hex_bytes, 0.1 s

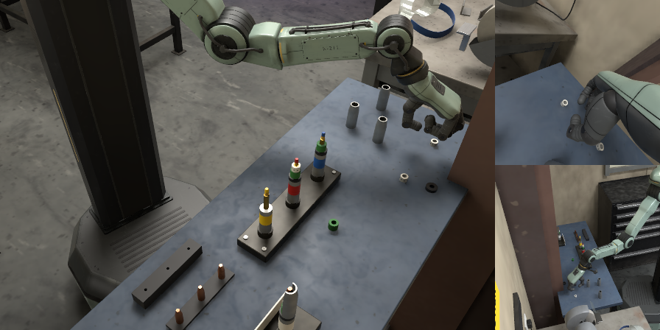R 408 719 831, -2 100 0, 93 2 -37, 15, tips 22 32 129, 23 80 131, 8 53 90, -13 49 79. Base. Camera 767, 0 70 71, 100 0 0

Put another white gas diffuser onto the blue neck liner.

856859863800800800DD4800800800800800800800800800800800800800800800
